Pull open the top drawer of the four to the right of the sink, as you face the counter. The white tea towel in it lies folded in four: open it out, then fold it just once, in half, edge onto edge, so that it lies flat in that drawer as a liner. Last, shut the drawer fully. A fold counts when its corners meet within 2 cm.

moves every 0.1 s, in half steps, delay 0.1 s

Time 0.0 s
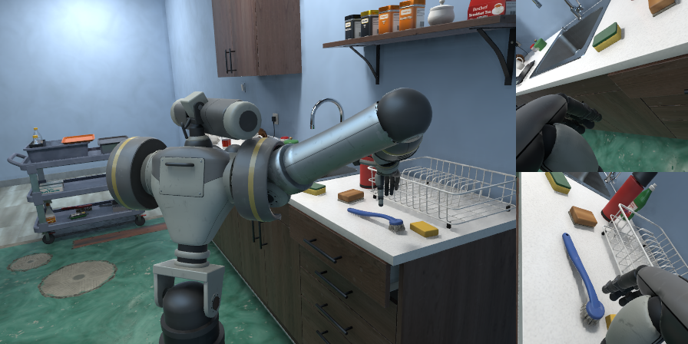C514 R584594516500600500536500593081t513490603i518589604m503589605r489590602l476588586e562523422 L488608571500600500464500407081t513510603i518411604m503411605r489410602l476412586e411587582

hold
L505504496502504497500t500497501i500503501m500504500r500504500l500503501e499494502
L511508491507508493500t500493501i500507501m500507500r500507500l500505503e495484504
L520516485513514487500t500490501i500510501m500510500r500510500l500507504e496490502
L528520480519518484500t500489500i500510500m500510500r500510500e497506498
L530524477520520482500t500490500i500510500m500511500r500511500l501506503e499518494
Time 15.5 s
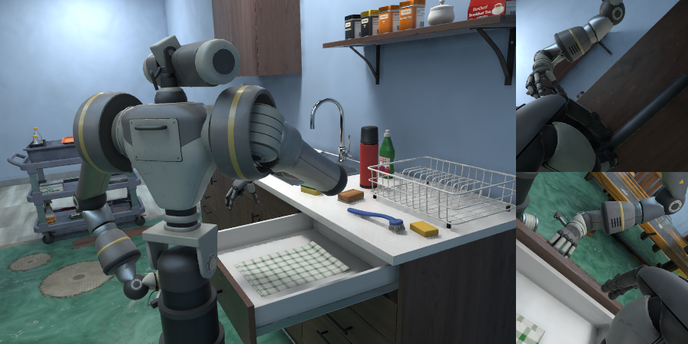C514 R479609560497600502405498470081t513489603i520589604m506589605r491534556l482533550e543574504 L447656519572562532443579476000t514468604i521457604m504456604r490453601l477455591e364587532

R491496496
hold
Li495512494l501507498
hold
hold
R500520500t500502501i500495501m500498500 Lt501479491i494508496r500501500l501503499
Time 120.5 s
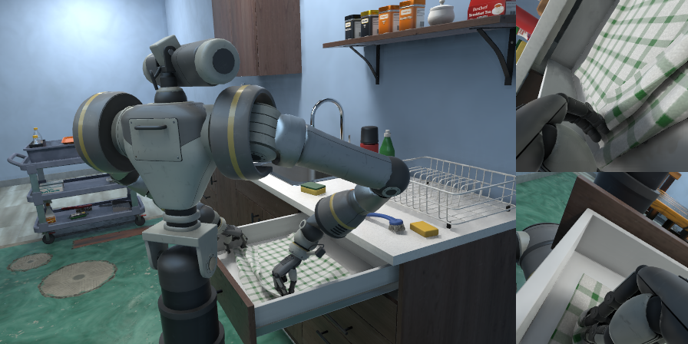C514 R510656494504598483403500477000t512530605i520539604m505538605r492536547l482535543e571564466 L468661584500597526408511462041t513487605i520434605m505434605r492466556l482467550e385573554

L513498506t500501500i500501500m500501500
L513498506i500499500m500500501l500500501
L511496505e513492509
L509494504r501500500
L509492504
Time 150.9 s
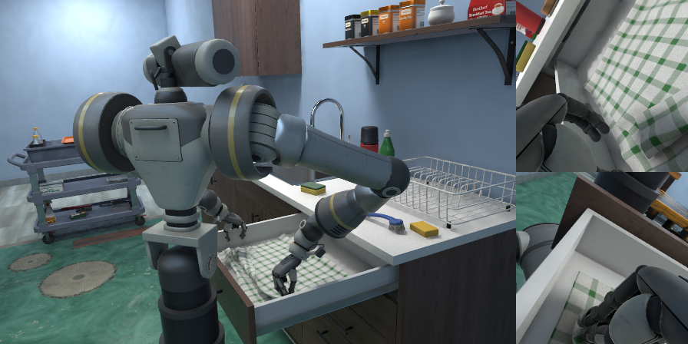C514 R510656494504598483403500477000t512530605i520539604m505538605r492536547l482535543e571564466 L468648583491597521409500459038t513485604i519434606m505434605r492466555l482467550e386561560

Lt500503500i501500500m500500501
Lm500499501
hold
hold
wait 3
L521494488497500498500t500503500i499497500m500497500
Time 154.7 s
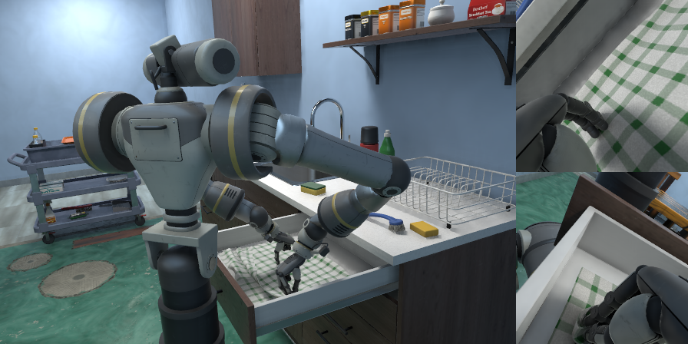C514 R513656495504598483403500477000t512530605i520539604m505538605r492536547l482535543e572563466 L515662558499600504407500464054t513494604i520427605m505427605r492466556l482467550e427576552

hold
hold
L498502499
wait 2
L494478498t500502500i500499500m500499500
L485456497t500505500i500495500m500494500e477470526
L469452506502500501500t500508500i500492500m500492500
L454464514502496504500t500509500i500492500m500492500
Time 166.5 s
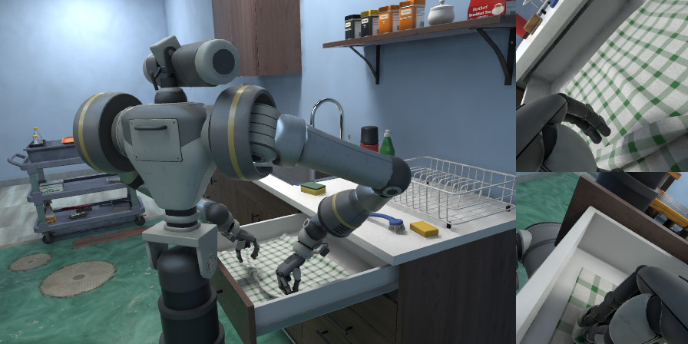C514 R513656495504598483403500477000t512530605i520539604m505538605r492536547l482535543e572563466 L483651541495600506415499447035t513483604i520436605m505436605r492467556l483467550e396578553

L526500440495500497500r500499500
L519500458t500501500
L510500478
hold
L500500500
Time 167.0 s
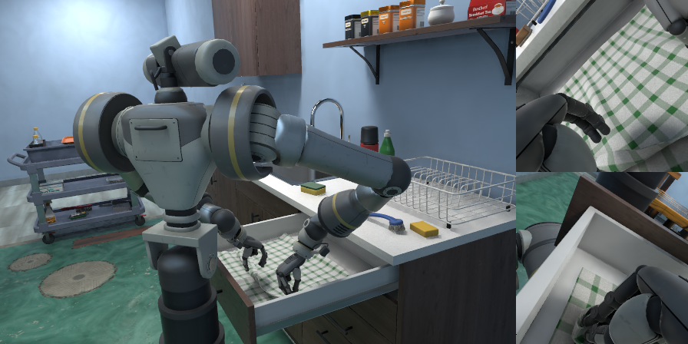C514 R513656495504598483403500477000t512530605i520539604m505538605r492536547l482535543e572563466 L487651531496600504415499447039t512486605i520434605m505435605r492466556l482467551e401582550

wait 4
L499502502
hold
hold
hold
L503506485t500496500i500503500m500503500
L506512473i500502500m500502500l500500499
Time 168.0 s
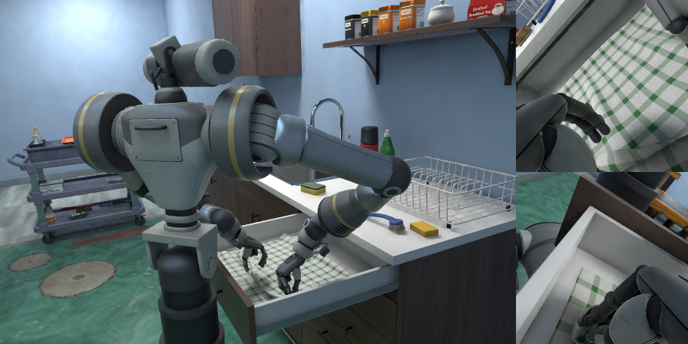C514 R513656495504598483403500477000t512530605i520539604m505538605r492536547l482535543e572563466 L487651531496600504415499447039t512486605i520434605m505435605r492466556l482467551e401583550

L508518471t501484497i500507499m500507498r500500498l500500498
L506522477t500499500i500502500m500502500r500501500l500500499
L503524485t501493499i500504500m500504500r500500499
L500526493t500506501i500499500m500499501r500500501l500500501e507508493
L499524497i500499500
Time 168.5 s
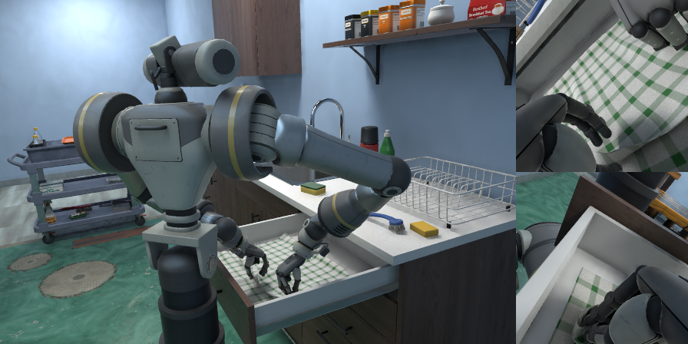C514 R513656495504598483403500477000t512530605i520539604m505538605r492536547l482535543e572563466 L488657525496600504415499447024t513477604i520440605m505441605r492466555l482467549e404587546

L500520500
Lm500499500
L500504500
Lt500501500
hold
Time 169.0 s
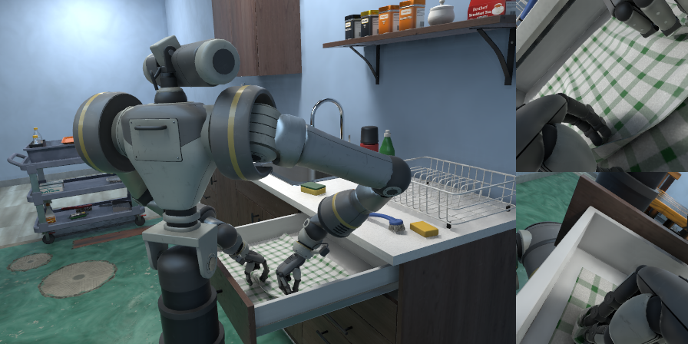C514 R513656495504598483403500477000t512530605i520539604m505538605r492536547l482535543e572563466 L488661524496600504415499447031t513482604i520439605m505439605r492466556l482467550e404588545

L499498502t500498500i500501500m500501500
L493498510t500496500i500504500m500504500
L488498521t500497500i500501500m500501500
L485498526t501486497i500506499m500506498r500500498l501500499
L484500528t500499500i500502500m500502500r499500500l501500500
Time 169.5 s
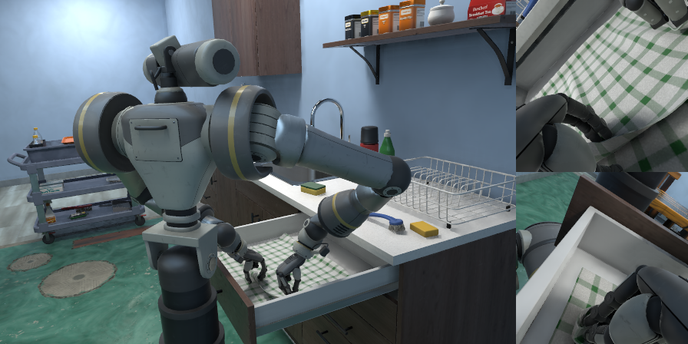C514 R513656495504598483403500477000t512530605i520539604m505538605r492536547l482535543e572563466 L486660528496600504415499447022t513477604i520442605m505442604r492466555l482467550e401587547

L485498526t500493498i500504499m500504499r500500499
L486498527t501485495i499508498m499508498r500500498l500500498
L486498527t500504501i500499501m500499501r500500501l500500501
L486498527r500500501l500500501
L486498527t499512503e488482511
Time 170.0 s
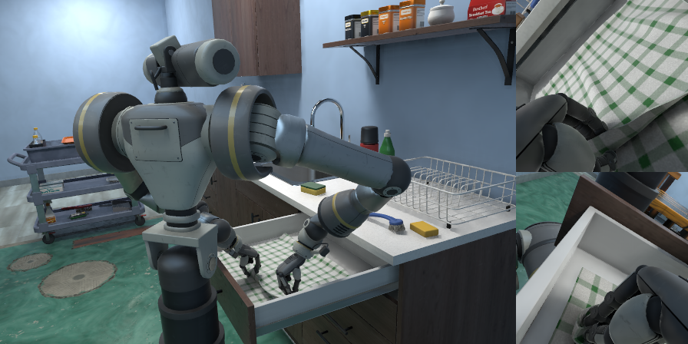C514 R513656495504598483403500477000t512530605i520539604m505538605r492536547l482535543e572563466 L482660535496600504415499447016t513473604i520445605m505445605r492466555l482467550e396584549

L486498527e489482512
L488498528
L486500527
L488498528
L488498528
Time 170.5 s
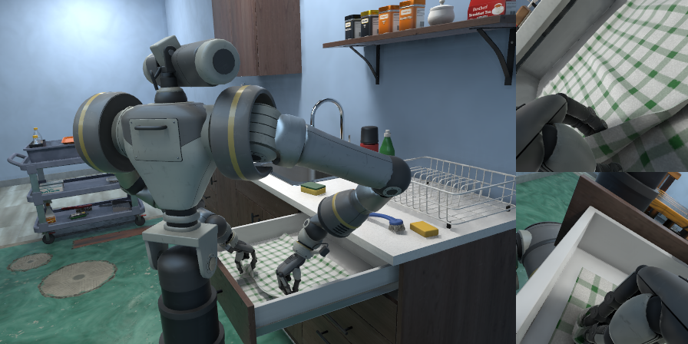C514 R513656495504598483403500477000t512530605i520539604m505538605r492536547l482535543e572563466 L479659543496600504415499447022t513478604i520443606m505443605r492466555l482467550e393579551

L489498526
L489498526
L490498529
L490496529
L489496526
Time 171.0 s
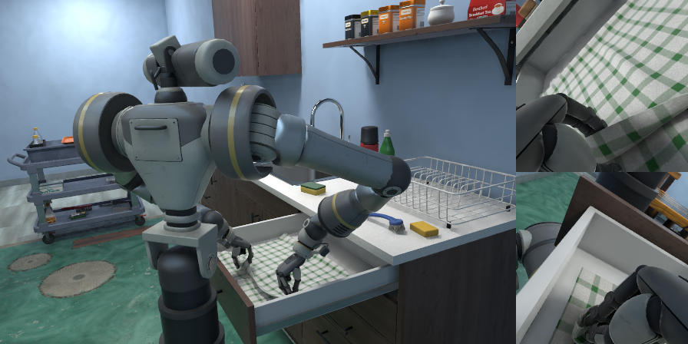C514 R513656495504598483403500477000t512530605i520539604m505538605r492536547l482535543e572563466 L476659551496600504415499447022t513478604i520443606m505443605r492466555l482467550e390576553

L490498522
L495500514
hold
L500500500
hold
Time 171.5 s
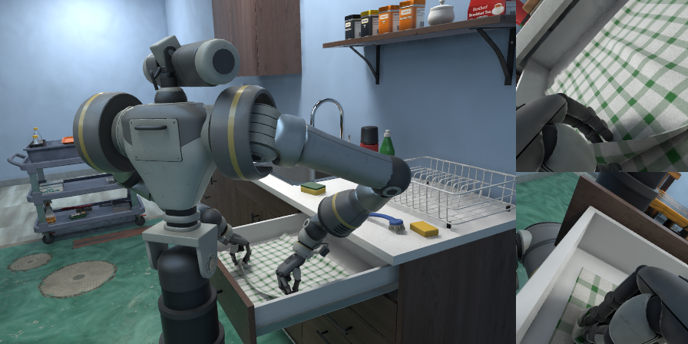C514 R513656495504598483403500477000t512530605i520539604m505538605r492536547l482535543e572563466 L474658554496600504415499447022t513478604i520443606m505443605r492466555l482467550e389575553

hold
L500500500
hold
L499500502t500499500i500502500m500501500
L496498509
L491498520i500501500e497486508
L489498526t500499500
L487498525
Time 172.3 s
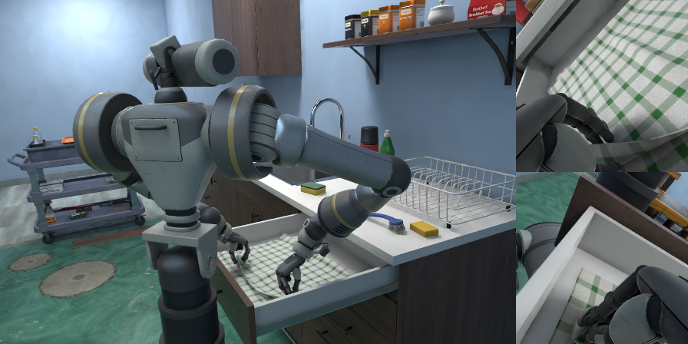C514 R513656495504598483403500477000t512530605i520539604m505538605r492536547l482535543e572563466 L473658558496600504415499447020t513477604i520445606m505444605r492466555l482467550e388573555

L487498525
L487498525502500501500
L489498524
L490498525
L489498526
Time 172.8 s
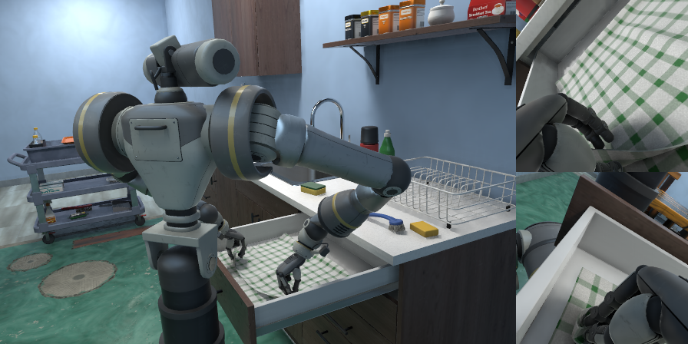C514 R513656495504598483403500477000t512530605i520539604m505538605r492536547l482535543e572563466 L470658565496600505415499447020t513477604i520445606m505444605r492466555l482467550e386570556

L487498525
L489498524
L490498522502500501500
L494498515
hold
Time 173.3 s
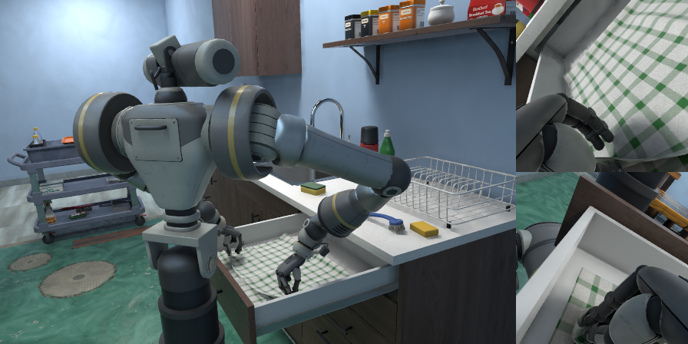C514 R513656495504598483403500477000t512530605i520539604m505538605r492536547l482535543e572563466 L467657571495600506415499447020t513477604i520445606m505444605r492466555l482467550e384568556

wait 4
L501500498
hold
hold
hold
L497500498t500497500i500504500m500503500
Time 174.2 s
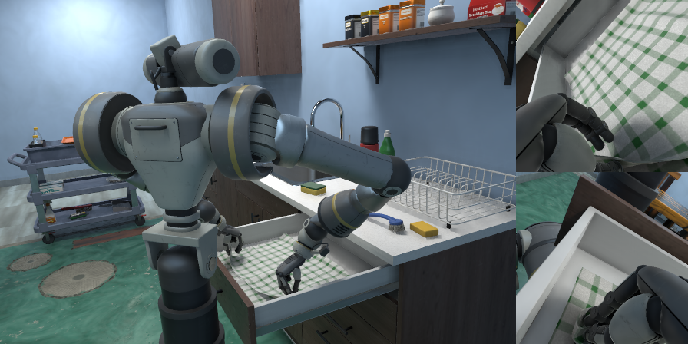C514 R513656495504598483403500477000t512530605i520539604m505538605r492536547l482535543e572563466 L467657571495600506415499447020t513477604i520445606m505444605r492466555l482467550e384568556

L493502495t500496500i500506500m500505500
L492502497t500496500i500506500m500505500
L492500497t500496500i500506500m500505500
Lt500496500i500506500m500505500
Lt500496500i500507500m500505500
